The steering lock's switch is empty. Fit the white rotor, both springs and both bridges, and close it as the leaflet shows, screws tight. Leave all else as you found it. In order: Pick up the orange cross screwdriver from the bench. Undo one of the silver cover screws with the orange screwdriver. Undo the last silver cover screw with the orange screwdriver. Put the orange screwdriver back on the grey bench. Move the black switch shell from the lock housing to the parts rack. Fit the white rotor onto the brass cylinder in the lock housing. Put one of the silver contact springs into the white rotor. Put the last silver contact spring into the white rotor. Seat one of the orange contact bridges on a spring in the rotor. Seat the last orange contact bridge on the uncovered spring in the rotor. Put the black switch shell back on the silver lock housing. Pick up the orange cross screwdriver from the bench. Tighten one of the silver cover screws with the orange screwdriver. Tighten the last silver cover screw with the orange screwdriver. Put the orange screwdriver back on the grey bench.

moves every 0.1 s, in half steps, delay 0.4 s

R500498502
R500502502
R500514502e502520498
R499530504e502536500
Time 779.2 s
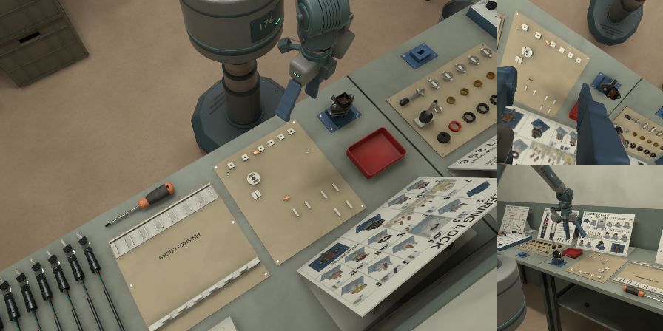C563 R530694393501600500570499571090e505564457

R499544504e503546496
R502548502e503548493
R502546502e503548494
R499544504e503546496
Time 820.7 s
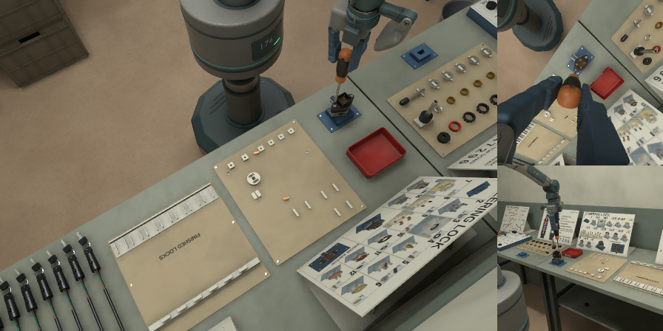C563 R554682404503600498575496434031e505576478

R503502505500454502500
R507500507502406500500
R508498510502386500500
R506498509502382500500
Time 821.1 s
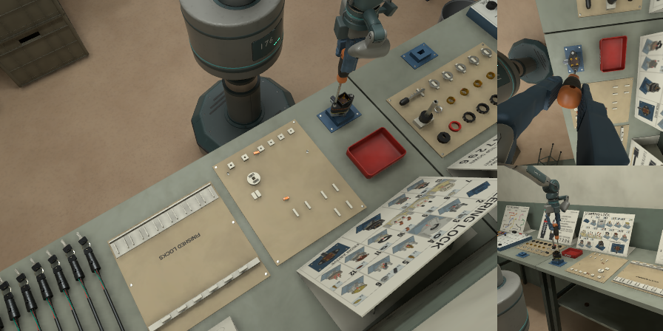C563 R552682403501600496510496401031e505576478

R504498513502380500500
R502498513502380502500
R499498514502382502500
R497498514502382502500
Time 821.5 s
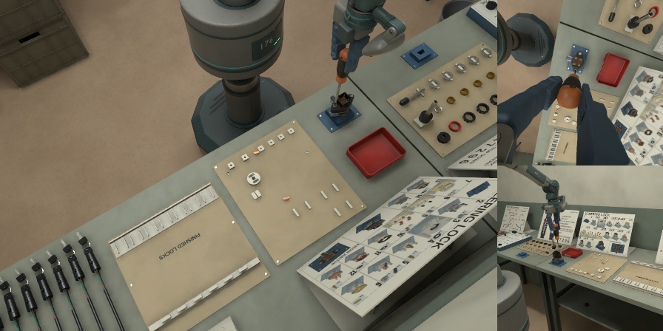C563 R553682404503600496562495422031e505576478

R495498513502380502500
R494498511502380502500
R490498508502382502500
R489498506502382502500
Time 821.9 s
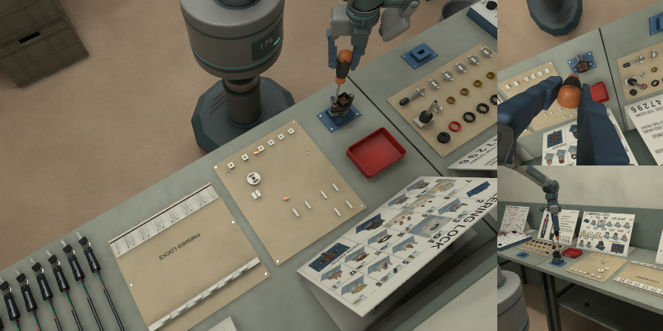C563 R554682406504600500600496499031e505576478

R489498506502380502500
R489498504502380502500
R488498500502382502500
R488498498502382502500
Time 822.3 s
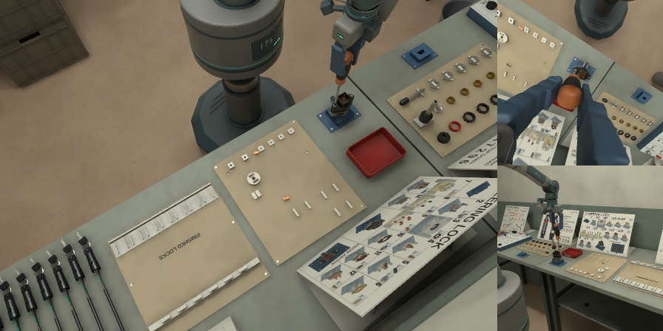C563 R553682408503600503563496578031e505576478

R491498496500382502500
R491498494500380502500
R493498493500380502500
R496498491500382502500
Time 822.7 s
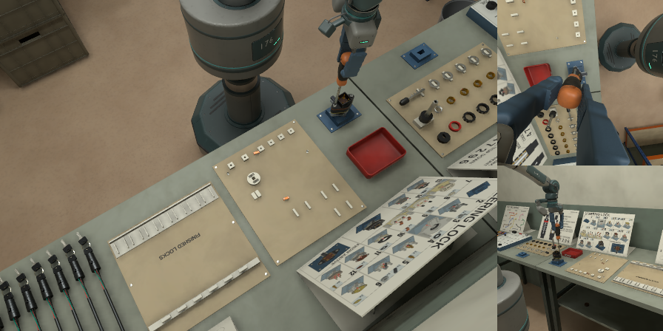C563 R551682409499600504479496598031e506576478

R498498491500382500500
R500498492502390500500
R501498496500430500500
hold
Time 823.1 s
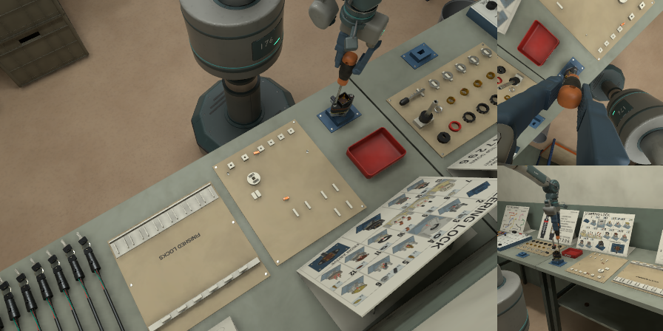C563 R549682407496600502411496544031e506576478

hold
R500498502500500500500
hold
hold
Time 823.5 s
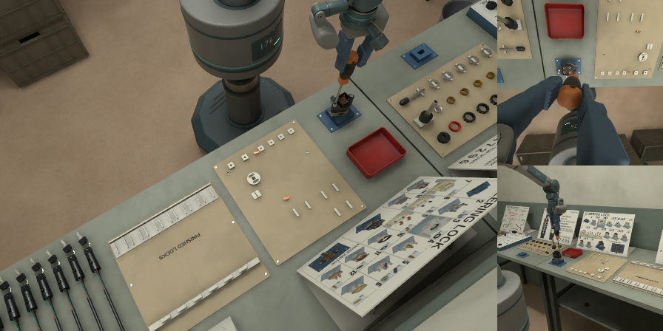C563 R549682405496600499404496473031e506576478

R500496502
R499494504500508500500
R498492508498550500500
R498494512498594500500
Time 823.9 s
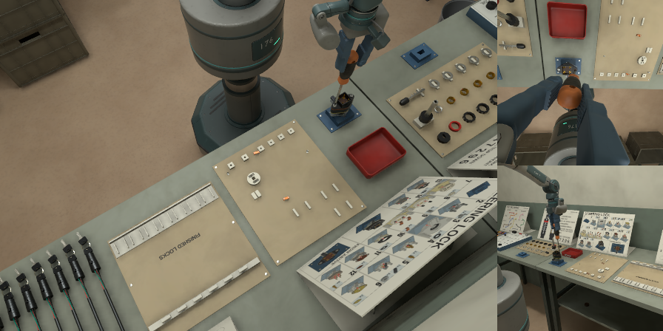C563 R549682405496600498404496471031e506576478

R499496514498616500500
R502498513500618498500
R504498511500618498500
R506496509500618500500
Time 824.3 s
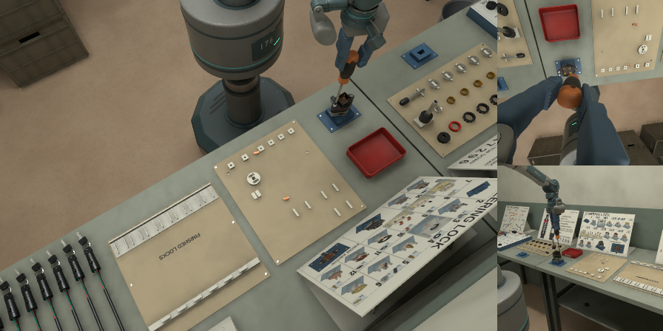C563 R549682406496600499400495496031e505576478

R508496510498618500500
R509498508498618500500
R509498506498620498500
R510498502498620498500
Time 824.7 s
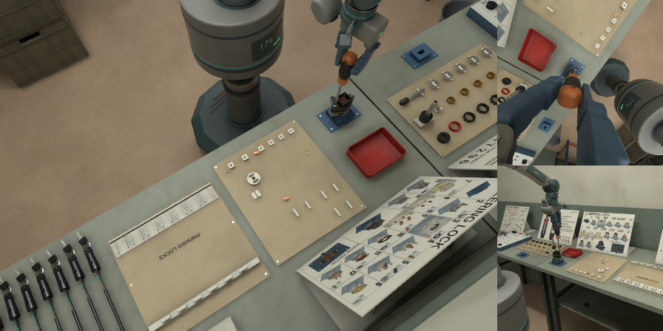C563 R550682408497600503434496575031e505576478

R510498500498618498500
R509496496498618500500
R507496495498620500500
R507498493498620498500
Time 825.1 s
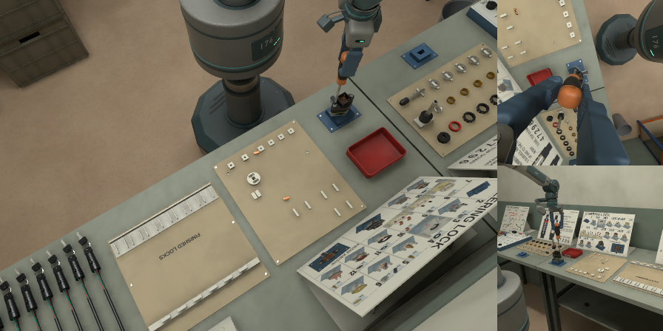C563 R552682409500600504517496598031e505576478

R503498493498618498500
R502496492498618500500
R500496492498618500500
R498496491498618500500
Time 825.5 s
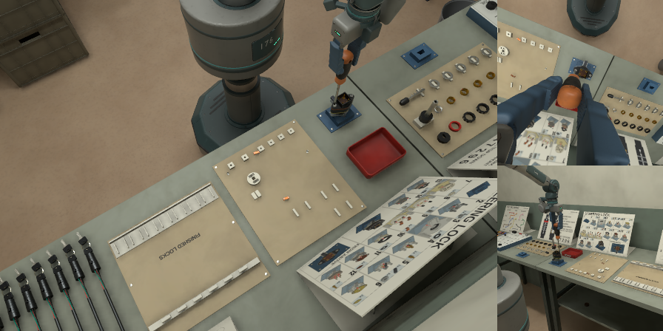C563 R554682407503600502588496548031e505576478

R493498493498620500500
R491498494498620500500
R491496496498618500500
R490496498498610500500
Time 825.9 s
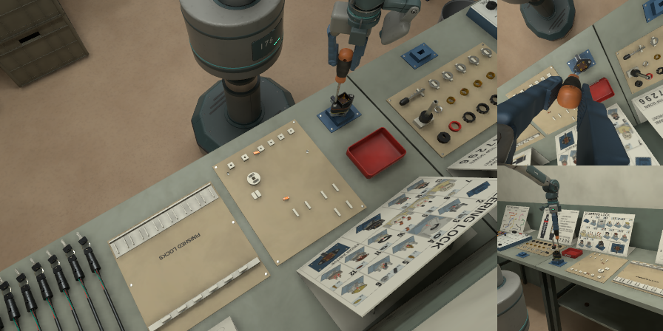C563 R554682405504600499592496462031e505576478

R494500499498570500500
R498504502498518500500
R503502505500454502500
R509500508502406502500
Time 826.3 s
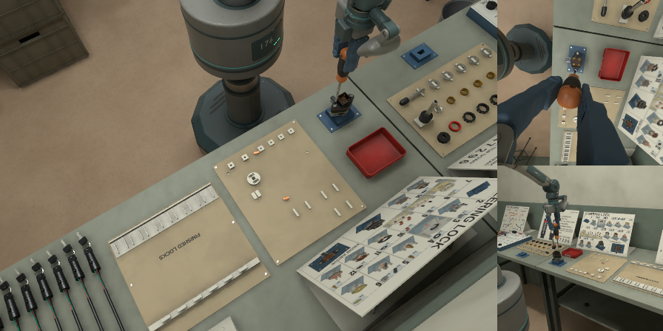C563 R553682404502600496529496404031e505576478

R509498508502384500500
R506498511502380500500
R504498513502382500500
R504498513502382502500
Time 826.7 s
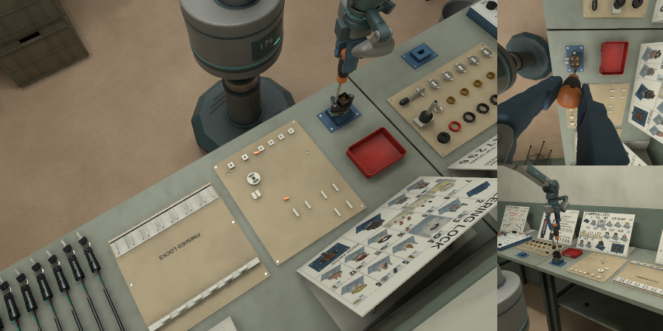C563 R553682404501600496533495406031e505576478

R500498512504380503500
R498498512504380503500
R493498513502382500500
R491498513502382500500
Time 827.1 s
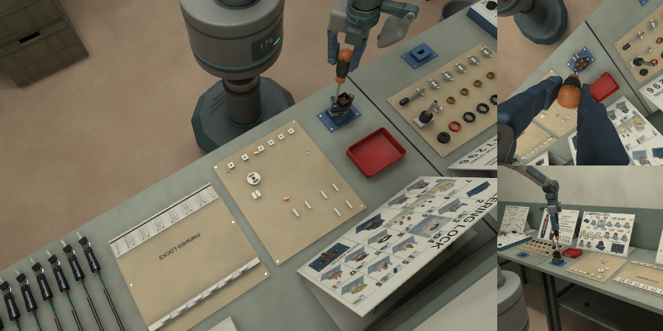C563 R554682405504600498594495466031e505576478

R490498510502380502500
R490498508502380502500
R489498506502382502500
R487498504502382502500
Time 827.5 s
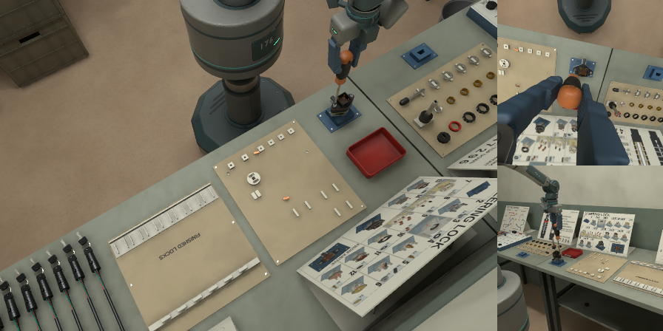C563 R554682408504600502585496552031e505576478

R488498500502380502500
R488498498502380502500
R491498496500382502500
R491498494500382502500
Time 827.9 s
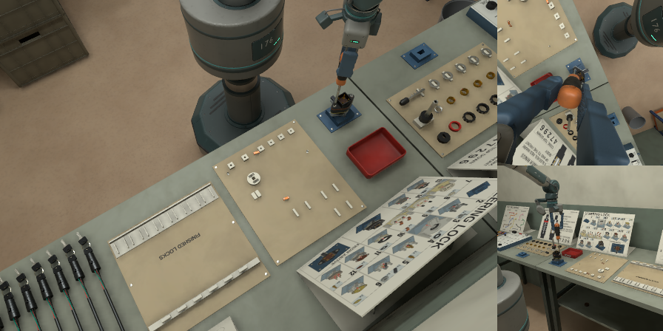C563 R552682409500600504512496599031e505576478

R493498493500382502500
R496498491502382500500
R498498491502380500500
R502498492500388500500
